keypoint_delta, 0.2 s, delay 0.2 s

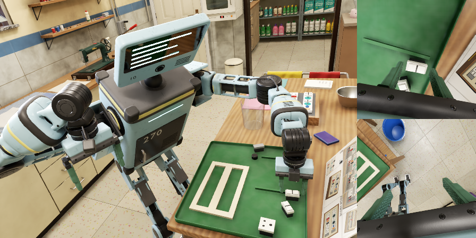R -274 420 539, 0 100 0, -78 0 -63, 110. L 282 708 682, 0 100 0, 95 0 -32, 58. Base. Camera 757, -8 48 88, 99 16 0

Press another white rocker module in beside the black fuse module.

R500500500 L500511500500499500500500500 B500500500
